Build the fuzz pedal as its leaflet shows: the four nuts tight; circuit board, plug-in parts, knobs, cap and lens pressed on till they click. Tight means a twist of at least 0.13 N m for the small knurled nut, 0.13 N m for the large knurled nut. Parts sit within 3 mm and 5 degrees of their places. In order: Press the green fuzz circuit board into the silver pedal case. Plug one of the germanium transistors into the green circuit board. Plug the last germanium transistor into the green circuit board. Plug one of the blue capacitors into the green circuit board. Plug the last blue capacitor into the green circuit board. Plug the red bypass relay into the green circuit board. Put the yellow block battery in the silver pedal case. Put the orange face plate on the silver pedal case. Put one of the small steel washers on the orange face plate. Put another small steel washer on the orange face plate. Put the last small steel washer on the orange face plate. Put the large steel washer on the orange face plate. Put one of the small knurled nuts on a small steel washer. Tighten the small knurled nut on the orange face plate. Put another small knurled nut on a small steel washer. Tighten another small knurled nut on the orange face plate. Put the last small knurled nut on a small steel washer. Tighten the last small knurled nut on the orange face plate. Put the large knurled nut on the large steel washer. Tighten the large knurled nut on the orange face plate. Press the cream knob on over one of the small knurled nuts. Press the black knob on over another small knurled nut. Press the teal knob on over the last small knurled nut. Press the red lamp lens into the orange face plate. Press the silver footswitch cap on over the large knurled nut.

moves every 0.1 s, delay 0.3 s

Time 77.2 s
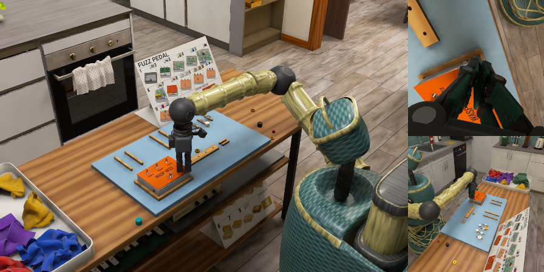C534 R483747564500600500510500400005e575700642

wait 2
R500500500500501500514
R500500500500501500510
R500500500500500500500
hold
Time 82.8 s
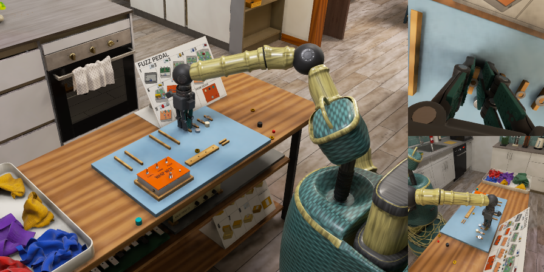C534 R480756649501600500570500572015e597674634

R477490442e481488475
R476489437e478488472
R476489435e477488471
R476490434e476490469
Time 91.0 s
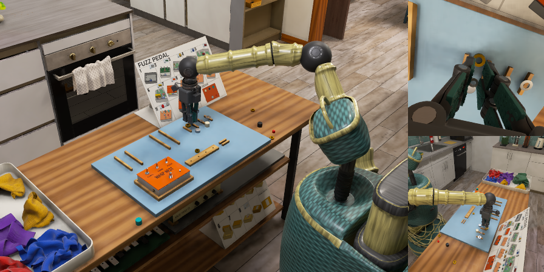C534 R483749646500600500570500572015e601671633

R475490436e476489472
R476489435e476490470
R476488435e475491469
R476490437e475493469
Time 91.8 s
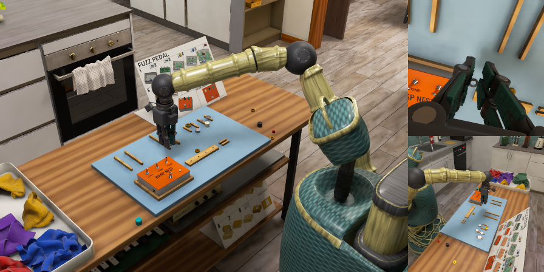C534 R463740592500600501570499572015e581661607

R488498470e487500484
R493504481
R497509490
R499507497
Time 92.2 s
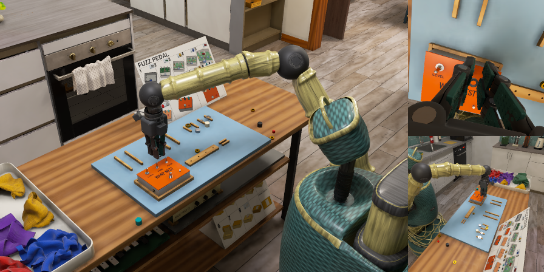C534 R457738575500600501570499572015e575661598

hold
hold
R500500501
R499502501
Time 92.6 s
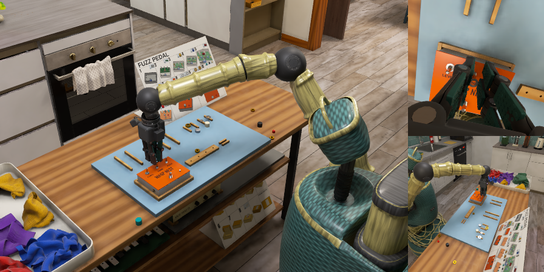C534 R456740571500600500570500572015e572661596

R499504501
R500506500
R501508500
R500509500
R500509500
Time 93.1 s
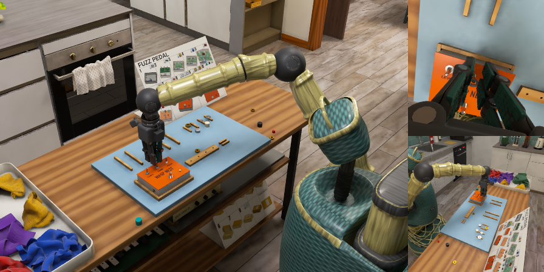C534 R456741572500600500570500572015e571661596

R500508499
R500505499
hold
R500500500
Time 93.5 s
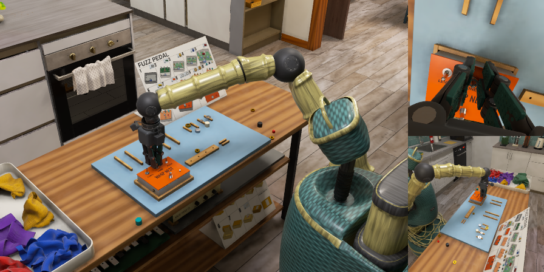C534 R456746572500600500570500572015e571662596

hold
R500500500500500500514
R500500500500500500508
hold
hold
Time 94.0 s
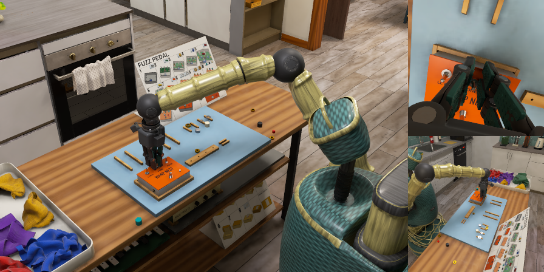C534 R456746572500600500570500572016e571662596

R500497500
R500486500e503498501
R502474502e506496500
R507468514e513494505
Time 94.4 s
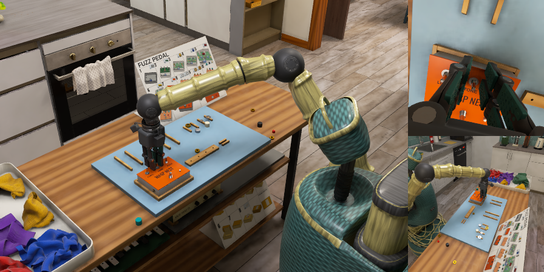C534 R456746572500600500570500572023e571662596

R513470529500500500505e519494512
R519485546e524497524
R524502557e526501532
R527511563e528504535
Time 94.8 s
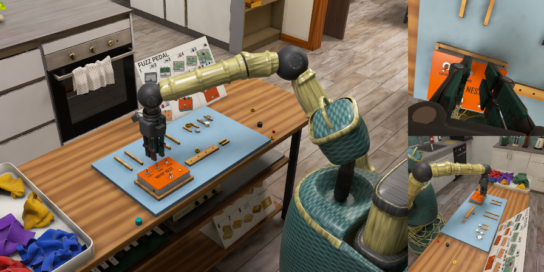C534 R457735576500600500570500572023e574661597

R528511563e528506534
R527510563e528507532
R527510563e527508531
R528510563e527510530
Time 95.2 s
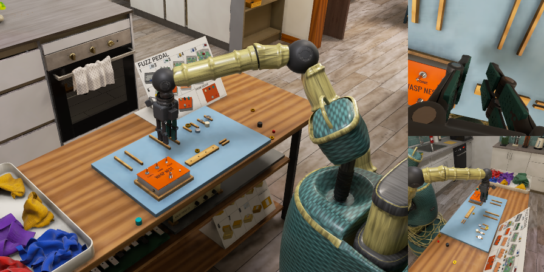C534 R469736604500600500570500572028e588661613

R528511563e526512528
R527511562e524512526
R525510559e522512524
R522508552e518512520
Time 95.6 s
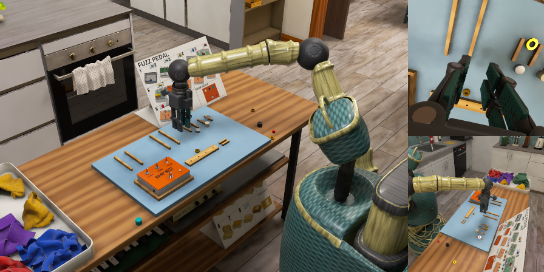C534 R479740628500600500570501572028e597664624

R520508547e515511517
R516506538e511509513
R513505530e508507510
R507507519e505506507
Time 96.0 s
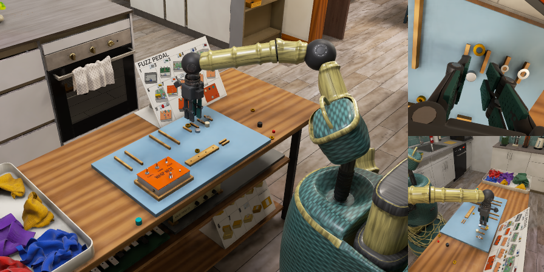C534 R490745655500600500570501572028e608671636

R503508510
R501506504
hold
hold
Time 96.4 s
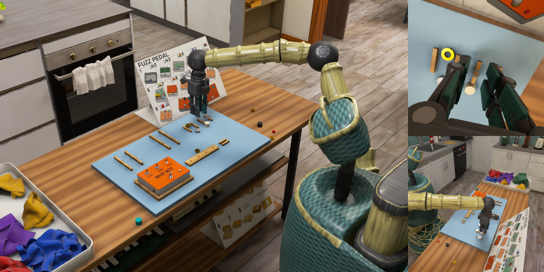C534 R494748664500600500570500572028e611674640

hold
hold
R500509499500500500496
R501517498
R501518499
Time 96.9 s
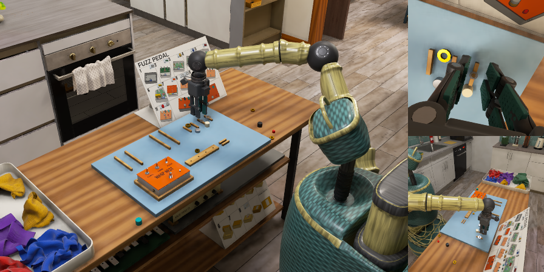C534 R494749665500600500570500572028e611674640

R500513499
hold
R500502500
hold
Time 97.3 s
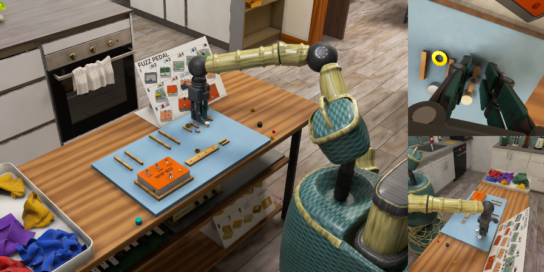C534 R495755664500600500570500572024e611675641

R500499500500500500486
hold
hold
hold
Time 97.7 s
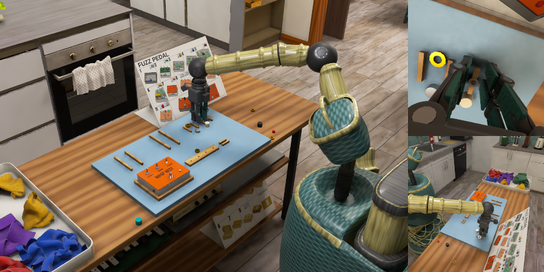C534 R495756664500600500570500572024e611675641

hold
R500500499500500500494
hold
hold
hold
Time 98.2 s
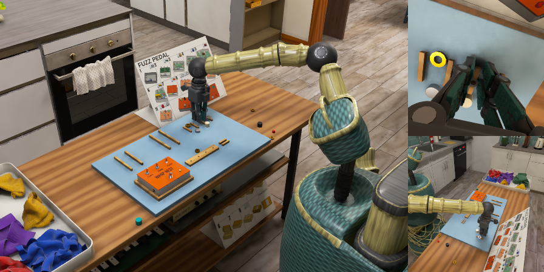C534 R495756664500600500570500572015e611675641

R499489497e501498499
R497479491e500494495
R490479474e494489488
R483487456e487487483
R478491443e482485479
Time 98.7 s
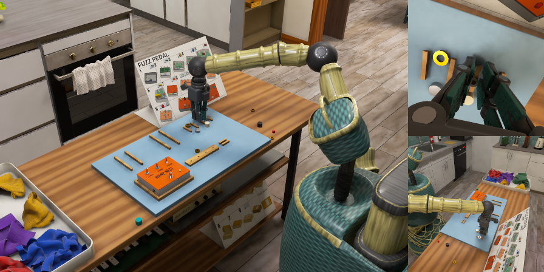C534 R494752663500600500570500572015e611674640

R477489438e481485476
R477489436e479486475
R476489436e478487474
R476490436e476487473
